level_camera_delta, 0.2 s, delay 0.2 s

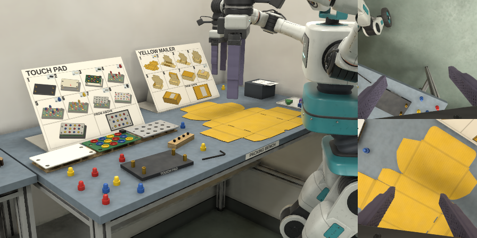R 168 326 1707, 0 100 0, 43 0 90, 92. L 133 220 945, 0 100 0, -22 0 -98, 128. Base. Camera 1354, 0 30 95, 100 0 0

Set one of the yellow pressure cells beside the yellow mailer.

R492513587500507501491 L500500500 B500500500
